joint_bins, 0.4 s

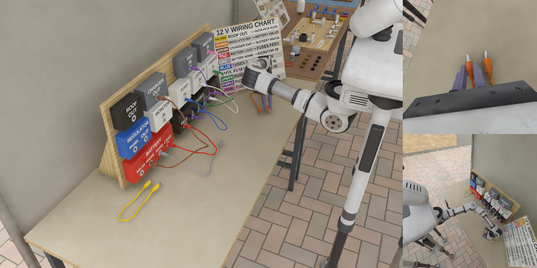R joints 7 98 110 80 65 97 -28, 604 -327 24, -28 39 -88, 81 58 0, 16. Torso joints 656. Base. Camera 145 1166 1051, 39 -69 -61, -88 -46 -4

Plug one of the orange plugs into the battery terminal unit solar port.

122 147 114 148 125 139 143 0 128 128 128 128
